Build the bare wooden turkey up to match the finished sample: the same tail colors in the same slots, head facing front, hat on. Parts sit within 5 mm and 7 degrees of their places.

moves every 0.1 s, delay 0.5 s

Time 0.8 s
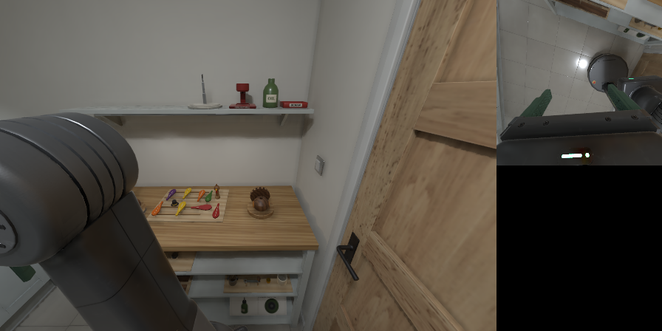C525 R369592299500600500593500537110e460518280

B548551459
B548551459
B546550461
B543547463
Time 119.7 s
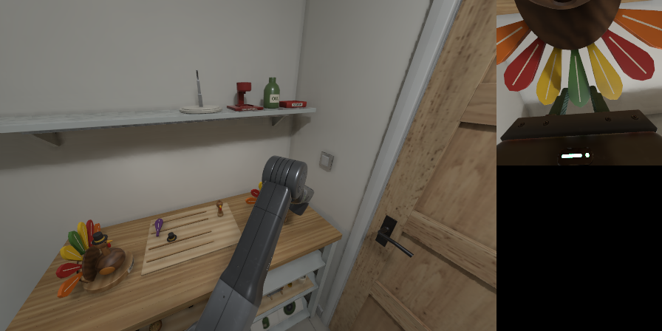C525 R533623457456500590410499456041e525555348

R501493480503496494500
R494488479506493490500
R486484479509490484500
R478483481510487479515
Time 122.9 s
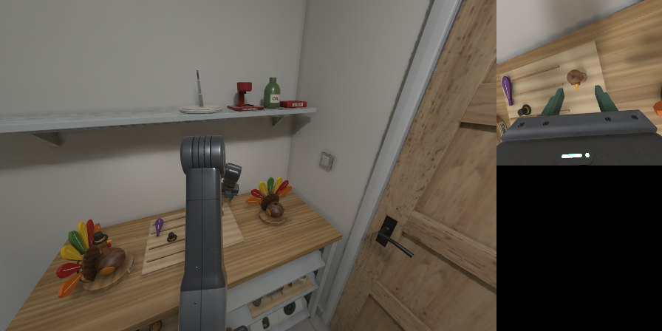C525 R465644440473592530595519525060e473539346

hold
hold
hold
R501500499
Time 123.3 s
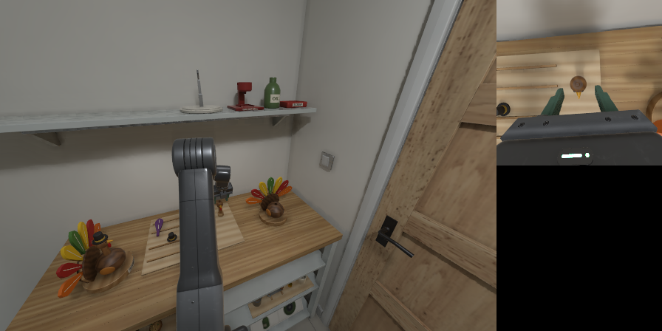C525 R461647443484593533592501540060e467540347

hold
hold
hold
hold
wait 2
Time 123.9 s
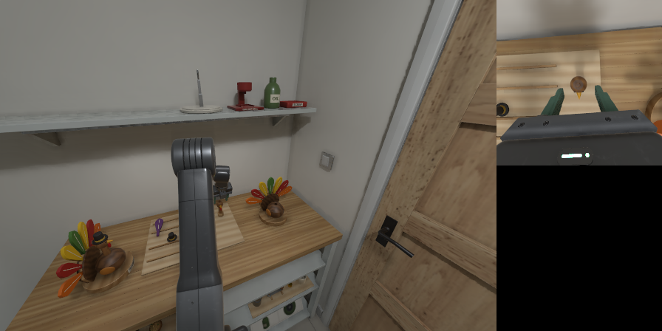C525 R461647443484593534592501540060e467540347

R499502500
R498506501
R497512503501501500500
R497515505
R497518506501501499500
R497518506500501499500
R497515504
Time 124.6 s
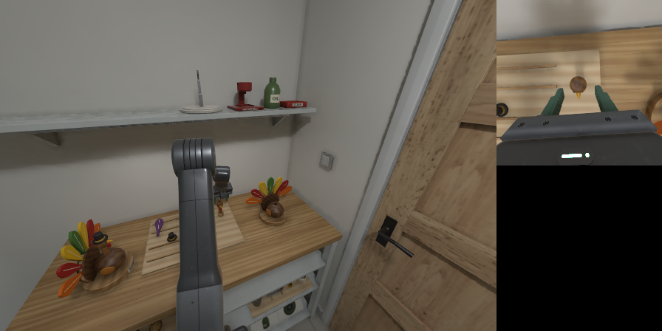C525 R461648444484593534592501540060e467541347

R498511503
R499506501
R499503500
hold
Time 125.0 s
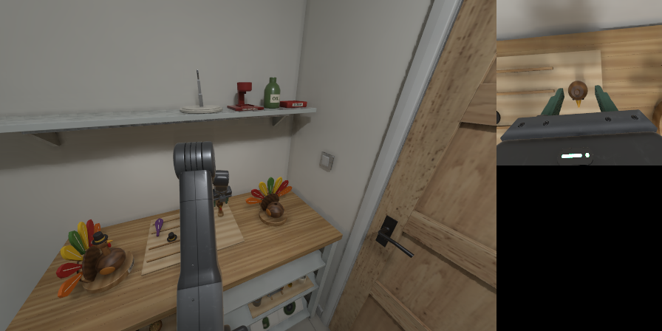C525 R459655446486593535592500539060e466544351

hold
R500499499501500500473
hold
hold
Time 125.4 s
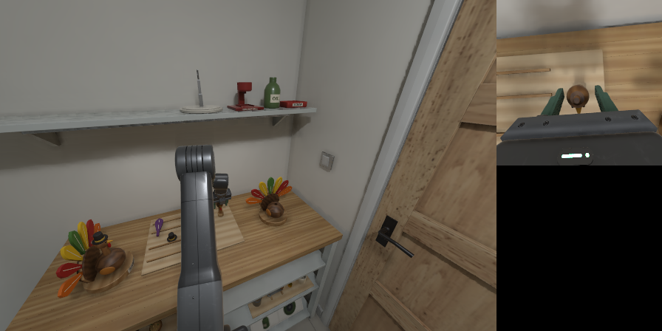C525 R459660448486593534592500538060e465548354

hold
hold
hold
R500498499500500500493
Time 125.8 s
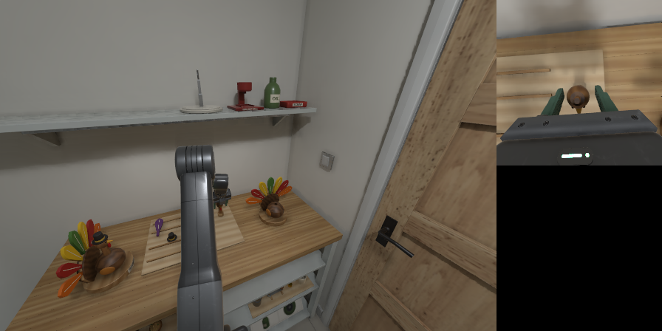C525 R459660448486593535592500538060e465548355

R499494499500500500504
R499489499
R499483499
R499480499
R499479500
R499483499
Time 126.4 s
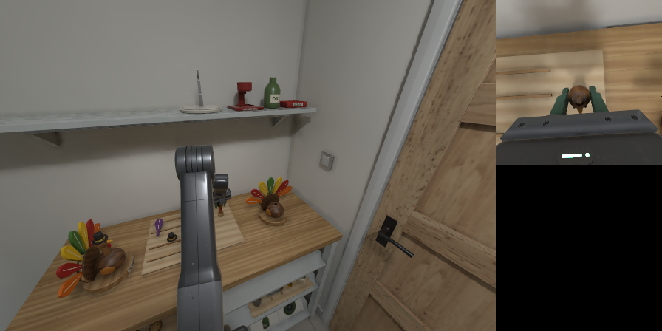C525 R459660448486593535592500539038e465548355

R499490499
hold
hold
hold
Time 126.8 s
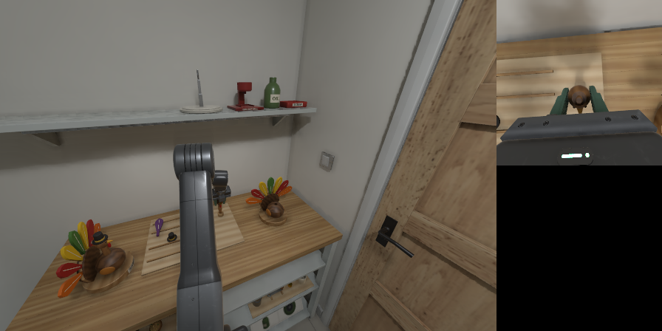C525 R458654448486593535592500538038e465545352

R507494497498500500500
R514489495496499501500
R525479493494498503500
R534472490492498505500
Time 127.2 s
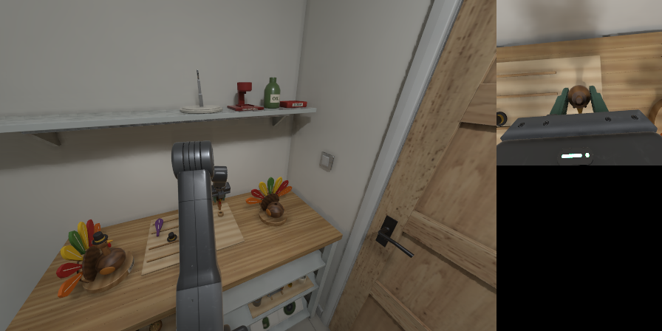C525 R458649448486593535592500539038e465543350

R542464486492497507500
R546460484493497509500
R550458483494496510500
R552460485494496510500
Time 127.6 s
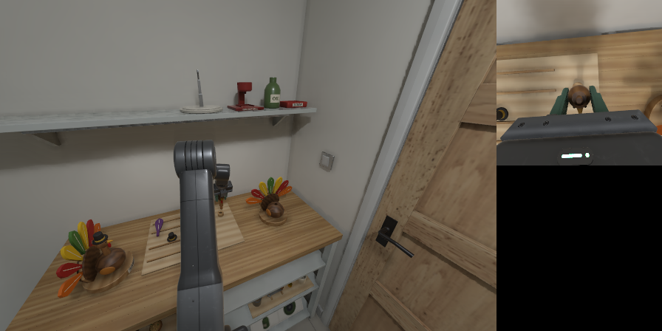C525 R462646447484594531592502539038e467543350

R555465489493495508500
R558472492493494505500
R561485496495495502500
R562497498498497498500
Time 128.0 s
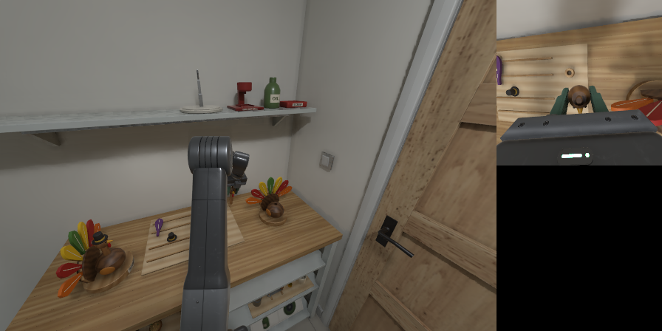C525 R480631441473594520589516542038e478539346

R562510504504500493500
R559519509510502490500
R550525510514504488500
R539526509516505488500
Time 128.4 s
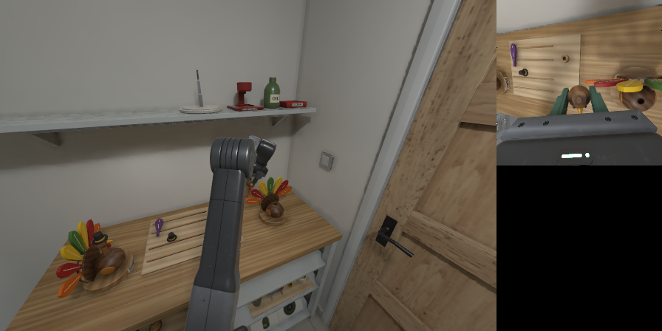C525 R507617437462592509583529547038e495542348

R525523506514504490500
R514518503510502493500
R506513502505501496500
R502508501502501498500
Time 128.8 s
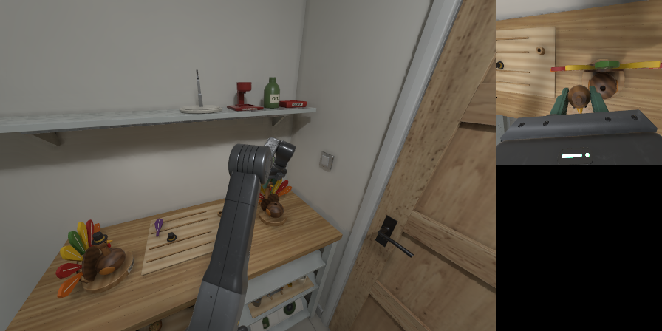C525 R530623440471594517586517548038e502546350

R499504499
hold
hold
hold
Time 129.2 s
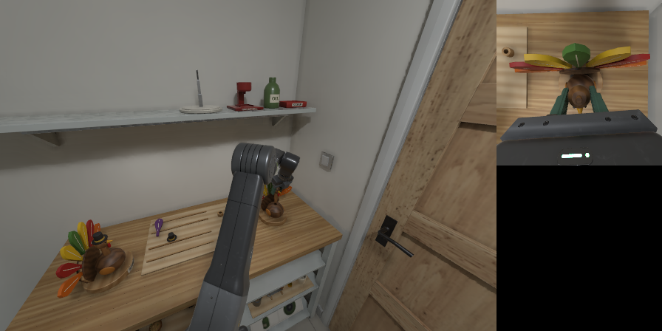C525 R539632443484593534589499546038e504545348

hold
R500499499
hold
hold
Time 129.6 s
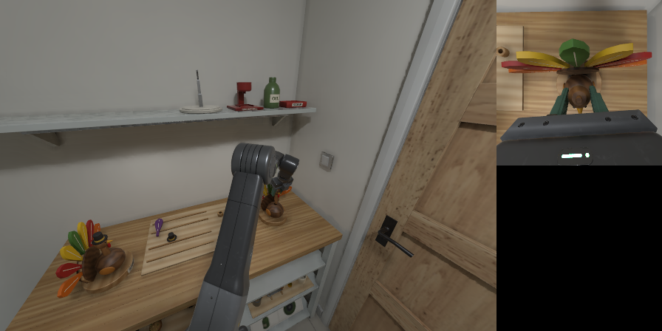C525 R540634443485593534589498545038e504545348

hold
hold
hold
hold
R498498498
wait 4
R499500499
R498501499
R498503499
R499504499
R499505499
R499504498
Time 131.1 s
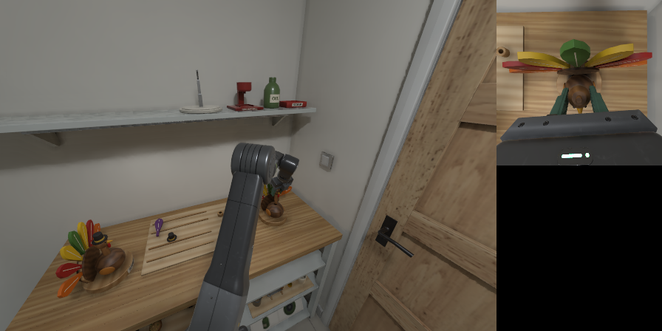C525 R539634443485593534589498545038e504545348

R499504498501500500500
R499504499
R499505499
R499505499
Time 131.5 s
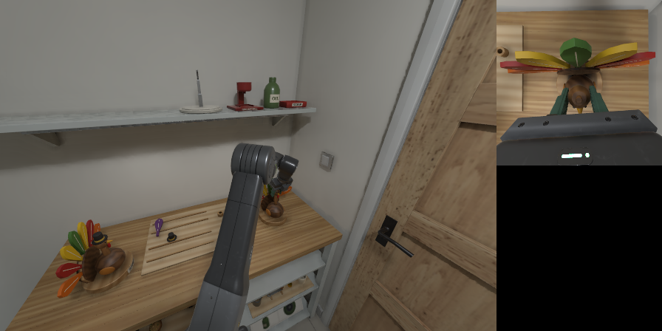C525 R539636443485593534589498545038e504545349

R499505499
R499504499
R499504499
R499503499
